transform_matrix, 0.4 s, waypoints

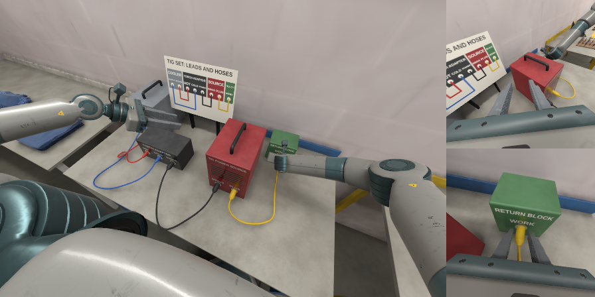R 767 -15 891, 69 4 -73, 6 -100 0, 40. L 488 407 1226, 65 -54 -53, -64 -77 0, 46. Base. Head 25 50. Camera 125 36 1649, 58 27 -77, 42 -91 0
right matrix: 0.725 0.060 0.687 0.767 0.045 -0.998 0.040 -0.015 0.688 0.002 -0.726 0.891; gripper: 0.040
left matrix: 0.409 -0.640 0.651 0.488 -0.338 -0.769 -0.543 0.407 0.847 0.002 -0.531 1.226; gripper: 0.046
base: 0.000 0.000 0.000
head: 0.435 0.873

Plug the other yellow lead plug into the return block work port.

right matrix: 0.708 0.057 0.704 0.727 0.042 -0.998 0.038 -0.066 0.705 0.003 -0.709 0.960
left matrix: 0.409 -0.640 0.651 0.488 -0.339 -0.769 -0.543 0.406 0.847 0.001 -0.531 1.227
head: 0.432 0.873
